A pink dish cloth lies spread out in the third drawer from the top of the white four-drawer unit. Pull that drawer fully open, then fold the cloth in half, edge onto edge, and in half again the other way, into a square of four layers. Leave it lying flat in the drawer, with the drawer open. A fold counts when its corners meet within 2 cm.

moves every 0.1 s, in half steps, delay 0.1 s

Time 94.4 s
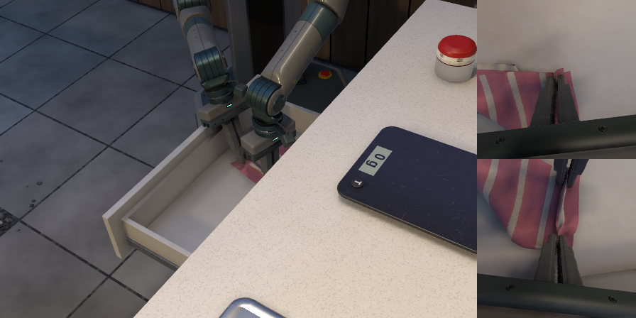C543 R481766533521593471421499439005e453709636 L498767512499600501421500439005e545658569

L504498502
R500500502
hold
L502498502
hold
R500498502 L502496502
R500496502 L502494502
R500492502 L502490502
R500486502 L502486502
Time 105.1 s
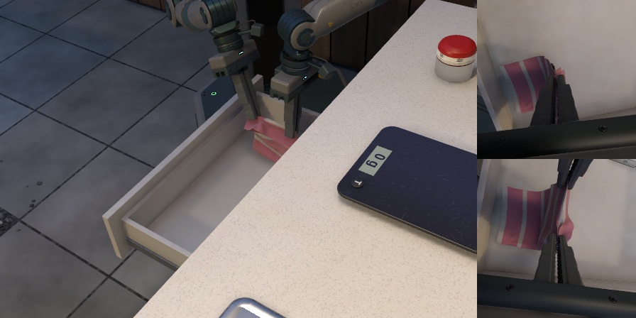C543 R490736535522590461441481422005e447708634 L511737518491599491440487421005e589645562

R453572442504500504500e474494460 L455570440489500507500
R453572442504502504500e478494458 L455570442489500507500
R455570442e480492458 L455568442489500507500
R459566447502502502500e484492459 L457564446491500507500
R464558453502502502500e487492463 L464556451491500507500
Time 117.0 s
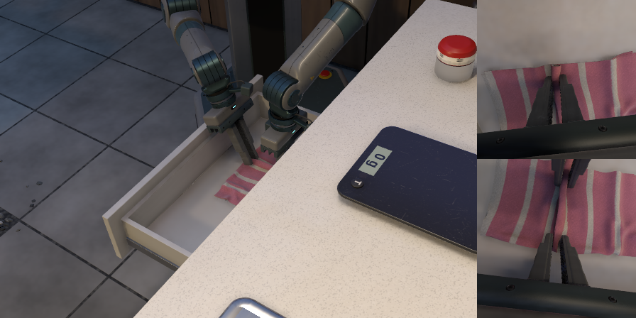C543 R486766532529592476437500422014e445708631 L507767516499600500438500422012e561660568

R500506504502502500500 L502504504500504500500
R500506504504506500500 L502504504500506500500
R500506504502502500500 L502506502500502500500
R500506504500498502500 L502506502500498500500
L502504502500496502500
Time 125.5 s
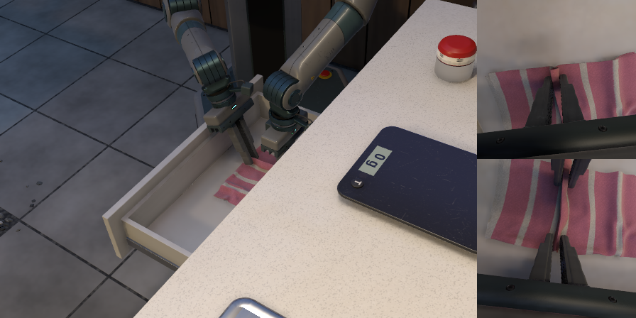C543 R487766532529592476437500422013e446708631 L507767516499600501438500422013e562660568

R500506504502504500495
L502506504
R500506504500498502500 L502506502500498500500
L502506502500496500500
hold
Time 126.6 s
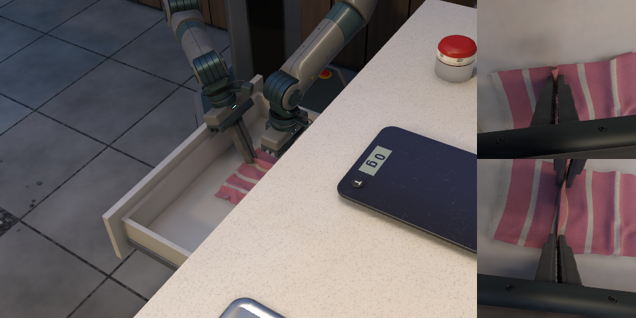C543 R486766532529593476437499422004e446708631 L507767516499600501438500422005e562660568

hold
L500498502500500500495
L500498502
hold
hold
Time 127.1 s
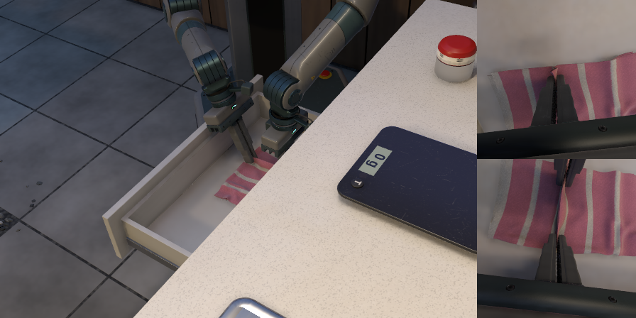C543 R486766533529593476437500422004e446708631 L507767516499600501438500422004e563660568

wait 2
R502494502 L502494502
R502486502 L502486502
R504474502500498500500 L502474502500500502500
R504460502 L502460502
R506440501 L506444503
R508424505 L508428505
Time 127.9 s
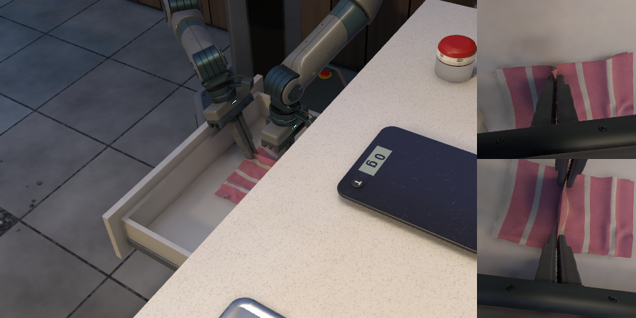C543 R487760533529593476438500422004e447708631 L508761516498600500438499422004e567658566

R513410509e505498484 L513414511
R517402515e507498485 L519406514
R524400522496498500500e509500493 L526406524502498500500
R531402531492498503500e516500503 L533406533
R538408541488496503500 L540412543
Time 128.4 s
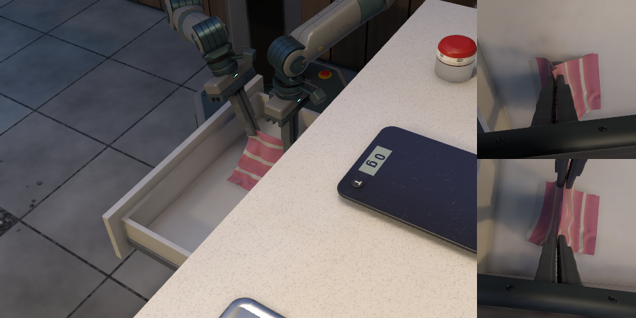C543 R490743535529592475438498422004e448708629 L511745519498600500438499421004e578651563

R542416546488496505500 L544418548502498500500e580458495
R547430552488498503500 L549432554e578464501
R551444556490498503500 L551448560e577472507
R552462562490498503500 L554462564
R551472560492500503500e545500552 L552474562
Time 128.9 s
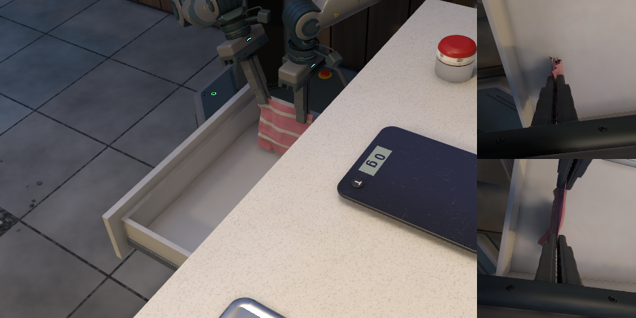C543 R499728545527591468440490421004e453708635 L520731529498600500439499421004e595643562

R542482548494500503500e551498552 L541482551
R529486536e550496544 L529488538
R516492521e535498527
L507496509
L502498504
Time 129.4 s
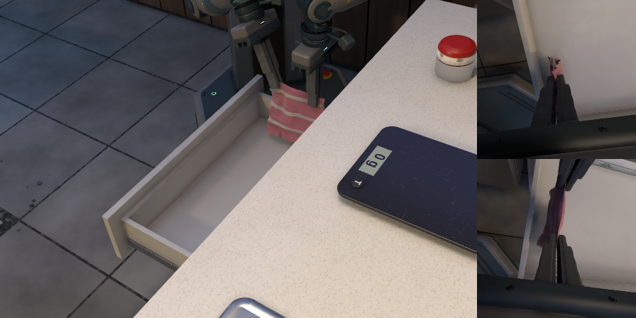C543 R506724553526590465440487421004e462708644 L527728537498600501439499421004e606641565

hold
R500500502498500500500
hold
hold
hold
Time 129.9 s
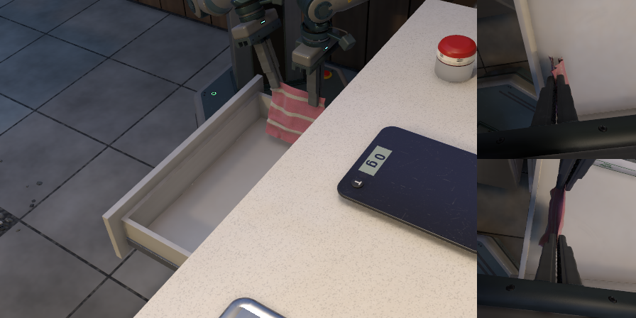C543 R506725553526590465440486421004e462708645 L528727537498600501439500421004e606641565

hold
hold
hold
hold
hold
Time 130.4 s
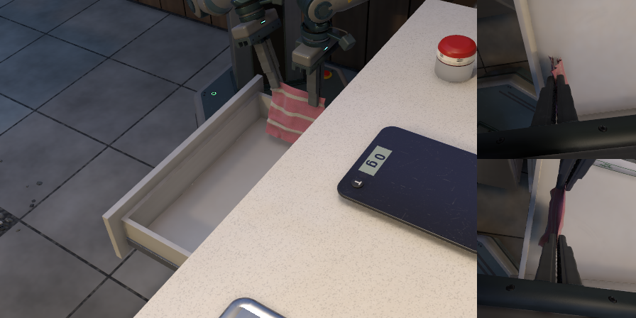C543 R506725553526590464440486421004e462708645 L528728537498600501439500421004e606641565

hold
hold
hold
hold
hold
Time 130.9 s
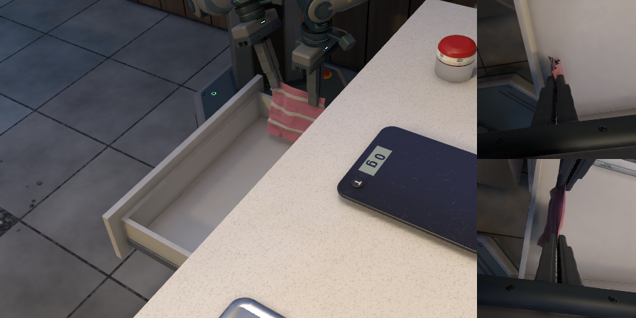C543 R506725553526590464440486421004e462708645 L528728537498600501439500421004e606641565

hold
hold
hold
hold
hold
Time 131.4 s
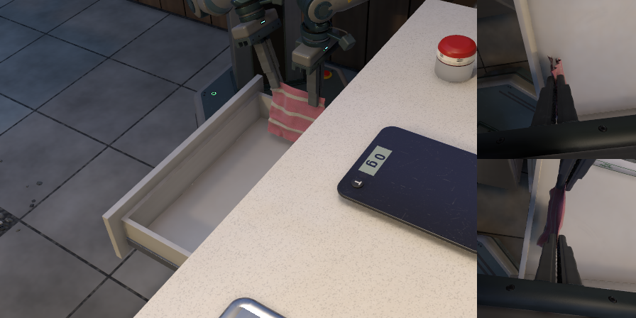C543 R506725553526590464440486421004e462708645 L528728537498600501439500421004e606641565

hold
hold
hold
hold
hold
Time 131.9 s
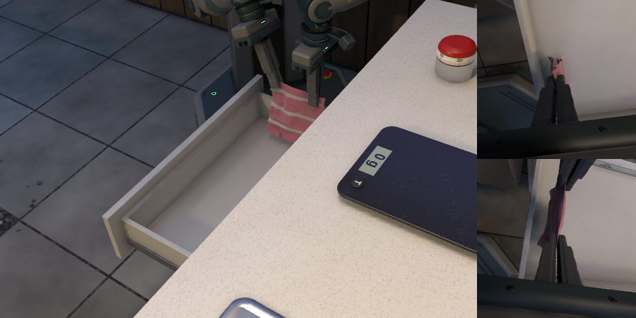C543 R506725553526590464440486421004e462708645 L528728537498600501439500421004e606641565

hold
hold
hold
hold
hold
hold
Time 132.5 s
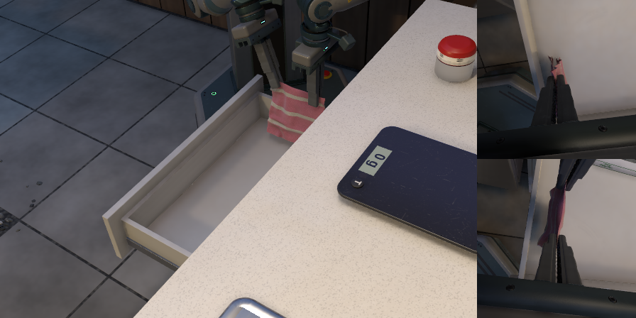C543 R506725553526590464440486421004e462708645 L528728537498600501439500421004e606641565

hold
R496506496 L498506496
R491514491 L493516491
R480530480 L482532481
R471542468498500502500 L473542470498498500500
R462548455496500504500 L464548457492498503500
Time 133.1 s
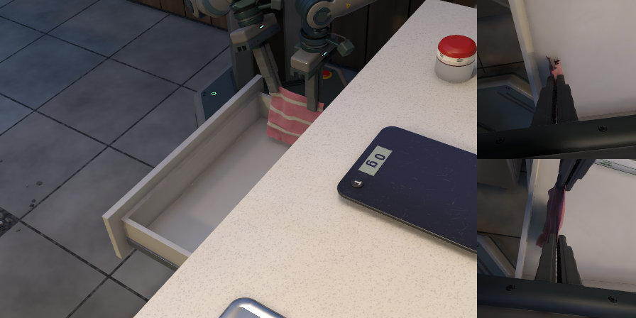C543 R505728551526590464440486421004e461708645 L526731535498600501439500421004e604642565

R455548446495500507500e462504475 L457546446489498507500
R451544440491500509500e459504469 L453544440485500511500
R448544436491500511500e461502469 L450542436481500514500
R450546438489502513500e465500471 L448544436479500514500
R453552440489502513500 L452548438479500514500
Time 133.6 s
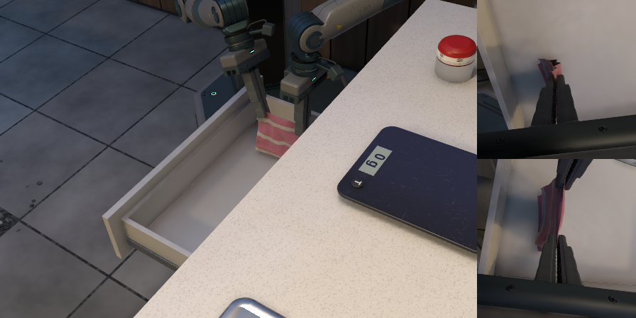C543 R496738539521590461441480422004e454709641 L517741524492599493440490421004e595648565

R455556444489502515500 L455552442479500516500
R457560448489502515500 L459556447477500516500
R462562453491502515500 L462558453477500516500
R466564459491502513500 L466558459477500516500
R471560464491502511500e489500487 L471556464481500514500
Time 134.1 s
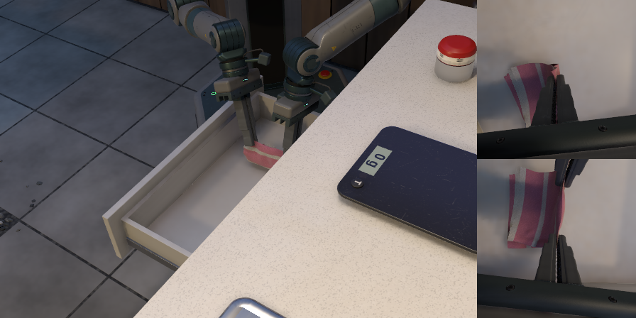C543 R486752527510588454443468425004e449708636 L508754511482596478442472424004e587658568

R475554470493502511500e489500487 L475550468485500511500
R480544476 L480540474489500509500
R484534481 L484532479
R489522485 L489522487
R493514491 L491512491
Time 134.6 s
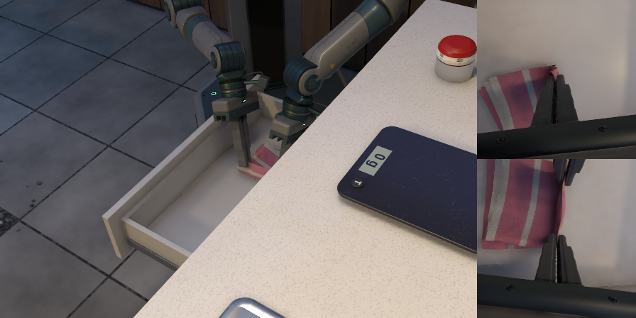C543 R482761522506587452444463426004e447708634 L504762506476593472444463426004e582663571

R496506496
hold
hold
hold
R502492504 L502494504
R505484506500498500500 L505486506
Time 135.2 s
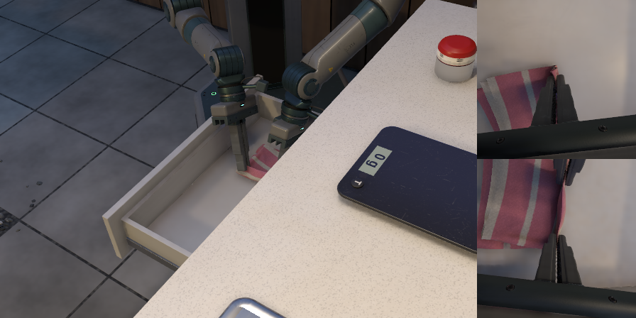C543 R481762521506587452444463426004e447708633 L503763505476593472444463426004e580664571

R509470511 L509472511500498500500
R514456517502498498500 L514458517502498500500
R520444522504498496500e502500500 L518448526506498497500
R523436528505496493500 L523440532508498495500
R527434534507496491500 L527438538509500493500e541462484
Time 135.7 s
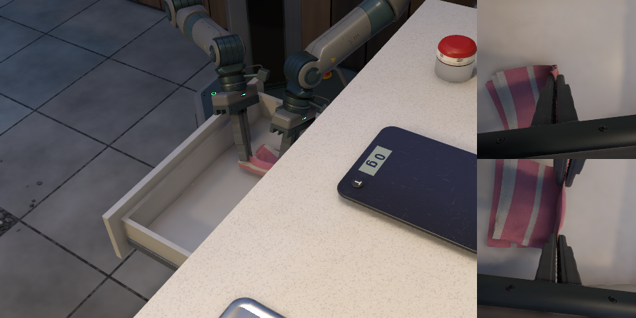C543 R484755524508588453444465425004e448708634 L505757508477593473444464425004e585662570

R530434540507498489500 L530438542511500493500e541460484
R534436545507498487500 L534440545511500493500e541460484
R534442549509498487500 L534446549511500491500
R537450551509500487500 L537452551511500491500
R536458549509500487500 L534460549511502491500
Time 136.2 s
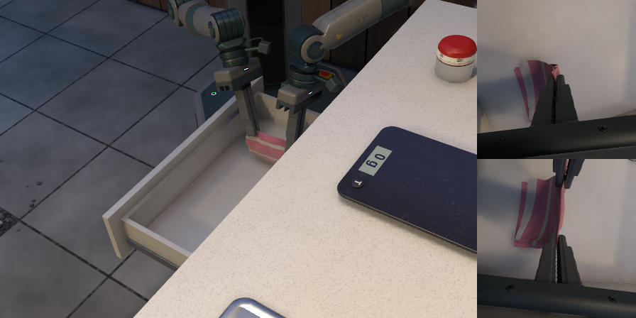C543 R490742533516589458443473422004e449708636 L511745517482596479443473422004e594654568

R532466545507502489500 L532468543511502491500
R528474540507502491500 L525476538509502493500
R521480530505502493500 L519482528507502493500
R514488521504500496500 L514488521506502495500
R507492511502500496500
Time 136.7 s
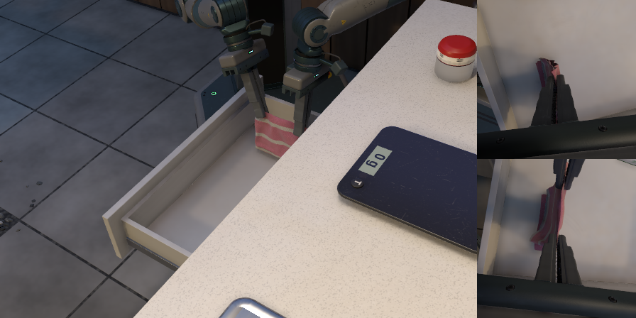C543 R496736541521590462440481422004e454709640 L517739524487598486441481422004e600650567

hold
hold
hold
R501496506502500500500 L501496506502500500500
R501494510 L501494508502500498500
R501494514504500498500e496500496 L503492514504500498500
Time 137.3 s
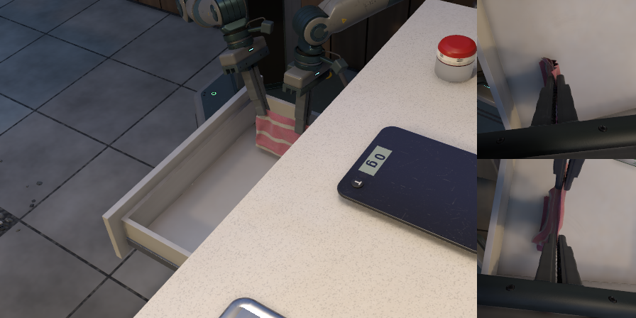C543 R497736542523590462440482422004e455708641 L518739526488598487440482422004e601649567

R501494516506500497500 L504492518506500495500
R501496516 L504494518
R503496514504500498500 L501498514
R503498510 L501500510502500498500
hold
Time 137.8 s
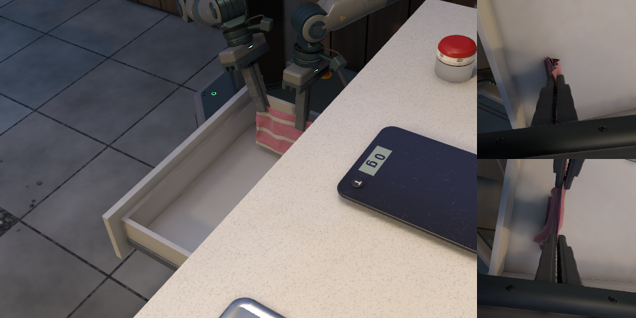C543 R497735545524591465440486421004e455709641 L518738528490599490440486421004e601649567

hold
hold
hold
hold
hold
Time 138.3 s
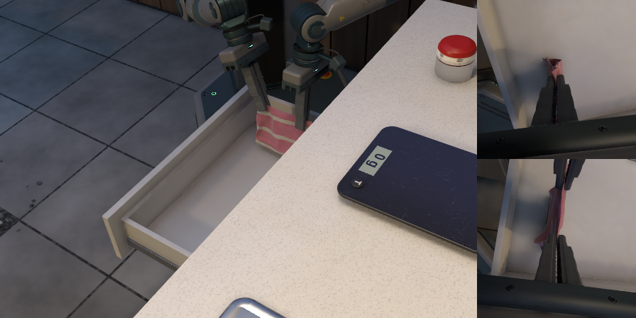C543 R497735545524591466440486421004e455709641 L518738529490599490440486421004e600649567

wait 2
R498500498500496500500 L500498500500496500500
R493500495500492500500 L498498500500492500500
R489500487500486500500 L498500498502486502500
R484500481500480502500 L496502496502482502500
R482506477500478504500 L495508494500480504500
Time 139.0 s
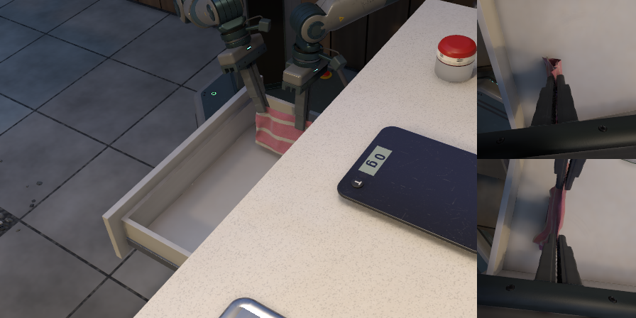C543 R496735544526591467444486418004e453709640 L518738528490599490444487418004e600649567

R482514475501482506500 L491514491498482504500
R480528476499490508500 L486524483494488505500
R478536474497498508500 L480534474493496507500
R473546472493504511500 L473542468491504507500
R471552468491508515500e490500501 L469548463489508509500
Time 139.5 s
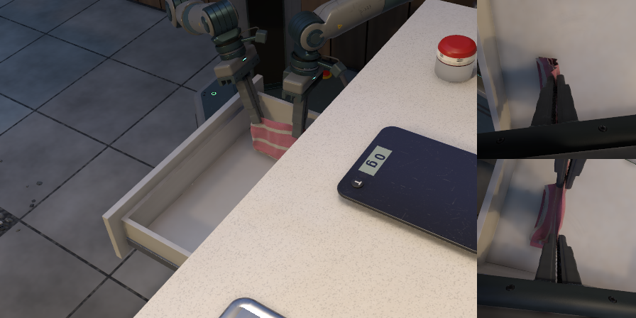C543 R492740538524592469452483414004e448708634 L516743525488598487452483414004e598652568

R471556466491510517500e494500501 L466550459487510511500
R471556464491512517500e498500496 L466552457485508511500
R471556466489512517500 L468552459485508511500
R473554468489510515500 L468548461487508511500
R475548472491508513500 L473544466487506511500
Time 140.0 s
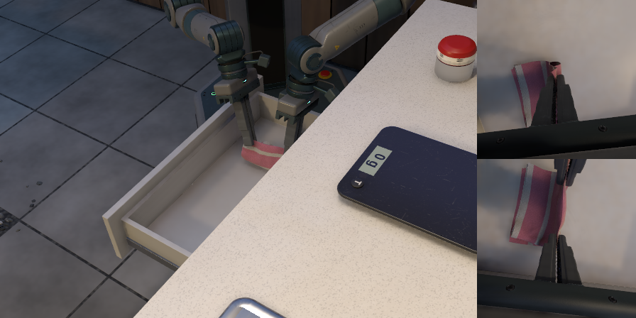C543 R486752531511592462449473419004e447708634 L509754516480596480448473419004e591659570

R480542476491506511500 L477538470489506509500
R482536479491506509500 L482532475489504507500
R487530485 L486526481490504505500
R489522489494504503500 L489520487
R493514493494502503500 L491514491494502503500
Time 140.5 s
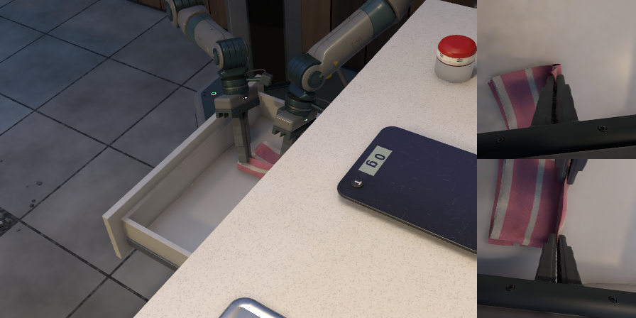C543 R482761526504590456447465423004e448708634 L504762510474593474447464423004e585664572

R496508496
hold
hold
hold
R500498500500500500517 L500498500500500500517
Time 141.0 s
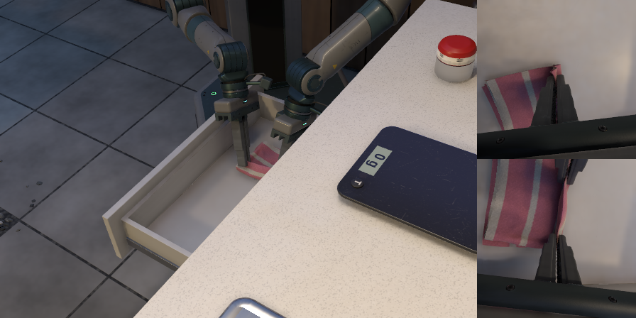C543 R482762525503589455447463424004e448708635 L504763510473593473446463424004e584665573

hold
hold
hold
R500496502500500500507 L500496502500500500506
Re494500497
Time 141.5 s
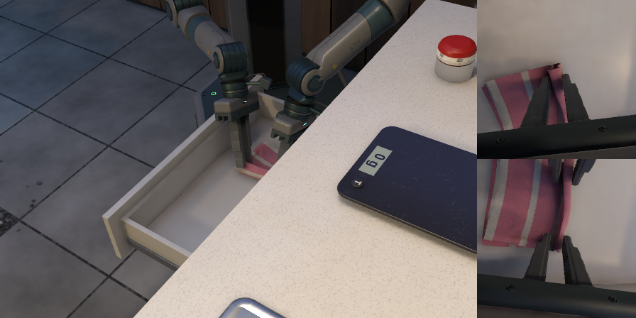C543 R482762525503589455447463424028e448708634 L504763510473593473446463424027e584665572

R501490506500500500503 L502490504500500500504
R499482510 L507482507
R499468516500500500504 L509466511500500500504
R498452524502500498500 L512448517502500498500
R498432528505500493505e494500505 L510430521508502495504
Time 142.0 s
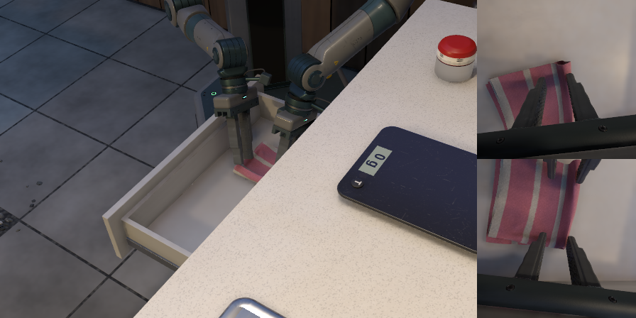C543 R482759527503589455447463424035e448708635 L504760511474593473446463424035e586664572

R497416532511502485500e491498493 L508414523513502489500
R497406532518502478504e492498479 L500402528523502482505
R497398534524502472500e499498464 L495394531528502475500
R499398532527502469500e504496451 L491392531532504473500
R499398530527502467500e509494445 L491396531532504473500
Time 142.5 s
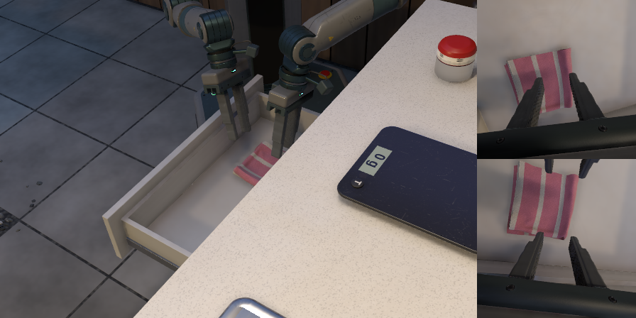C543 R481739534516593466442481421044e446708633 L505740516485598487442481421044e587650564

R500412526524502472500e509494447 L492410527528504477500
R500432520518502478500 L494430523523502482500
R499456514513500487500 L495452514515502489500
hold
L500488504
